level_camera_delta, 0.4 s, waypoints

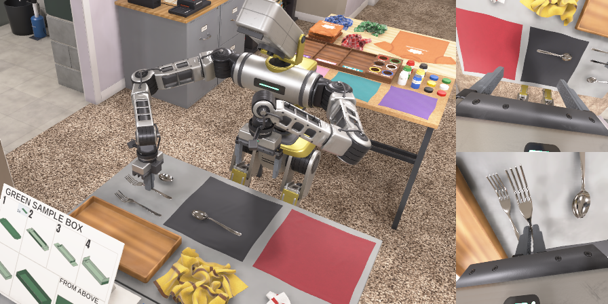R -220 1068 1233, 0 100 -1, 50 1 87, 6. L 125 839 1071, 0 100 0, -86 0 51, 110. Base. Camera 1952, 3 59 80, 100 -5 0

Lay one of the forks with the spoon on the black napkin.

R635478433500500500494 L500500500 B500500500
